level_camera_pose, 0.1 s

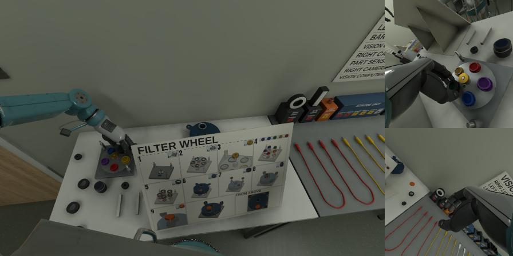R 507 277 263, 0 100 0, -22 0 98, 34, tips 15 22 124, 24 71 125, 6 71 125. L -271 578 353, -1 100 0, -96 -1 29, 28, tips 15 -24 124, 24 -67 126, 7 -66 125. Base. Head 10 52. Camera 620, 0 79 61, 100 0 0
R627569316500600500478500598034t500500500i500500500m500500500 L432644338499600500404499529028t500500500i500500500m500500500 B500500500 E500500

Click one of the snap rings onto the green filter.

Rm500501501 L432645339499600500404499529012t502480495i498512497m500507497
